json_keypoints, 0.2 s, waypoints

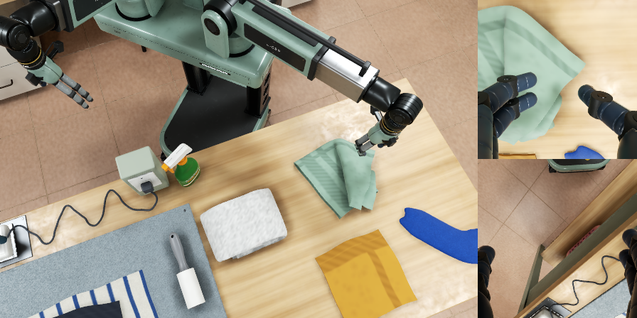R 440 -169 1136, 0 0 -100, 0 100 0, 126, tips 0 -75 146, 12 74 147, -12 74 147. L 175 687 979, 1 0 -100, -64 76 -1, 42, tips 0 30 145, 12 -29 147, -12 -29 147. Camera 700 507 2008, -30 -16 -94, -41 91 -2
{"right": {"points": [440.1, -169.3, 1256.2, 440.1, -242.4, 1136.2, 440.1, -96.3, 1136.1], "thumb": [0.0, -74.9, 145.6], "index": [11.5, 73.6, 146.7], "middle": [-11.5, 73.6, 146.7]}, "left": {"points": [174.2, 687.7, 1099.1, 155.2, 711.1, 978.9, 195.1, 663.7, 979.3], "thumb": [0.0, 30.3, 145.5], "index": [11.5, -28.8, 146.7], "middle": [-11.5, -28.9, 146.7]}}

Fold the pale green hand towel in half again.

{"right": {"points": [440.2, -169.5, 1256.1, 440.2, -242.5, 1136.1, 440.3, -96.4, 1136.1]}, "left": {"points": [169.3, 688.5, 1086.6, 151.7, 709.8, 966.0, 190.1, 663.4, 967.2], "thumb": [0.0, 29.2, 145.5], "index": [11.5, -28.2, 146.6], "middle": [-11.5, -28.3, 146.6]}}
